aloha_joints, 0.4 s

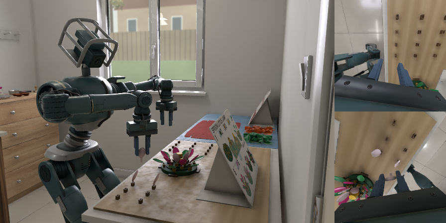R joints 96 41 -93 102 -82 90 -79, 449 -155 148, -4 3 -100, -64 -77 0, 31. L joints 130 82 -122 136 -81 92 138, 300 310 158, 0 0 -100, 100 -7 0, 41. Torso joints 329. Base. Camera 1065 -1068 496, -48 86 -17, 88 48 0
[2.274, 1.440, -2.136, 2.374, -1.420, 1.603, 2.414, 0.37, 1.681, 0.711, -1.616, 1.784, -1.432, 1.569, -1.371, 0.28, 0.329, 0.000, 0.000, 0.000]

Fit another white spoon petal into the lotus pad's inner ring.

[2.276, 1.440, -2.135, 2.374, -1.418, 1.604, 2.413, 0.37, 1.728, 0.461, -1.646, 1.682, -1.418, 1.518, -0.441, 0.24, 0.329, 0.000, 0.000, 0.000]
